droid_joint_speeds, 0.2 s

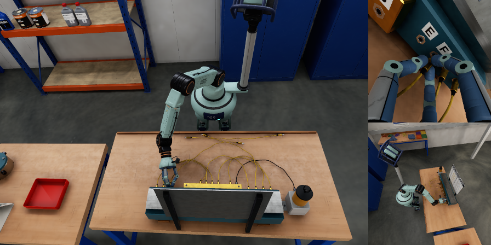R joints 33 47 98 -57 -51 104, 642 -248 62, 91 16 -38, 27 -93 24, 8, tips 0 -12 146, 10 6 146, -11 6 147. Torso joints 280. Base. Camera 1204 -18 1310, -62 -11 -78, -6 99 -10

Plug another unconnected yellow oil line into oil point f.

[0.04, 0.04, -0.05, -0.11, -0.14, 0.00, 0.96, 0.000, 0.000, 0.000, 0.000, 0.000, 0.000, 0.000, 0.000, 0.000, 0.000, 0.000, 0.000, 0.00]
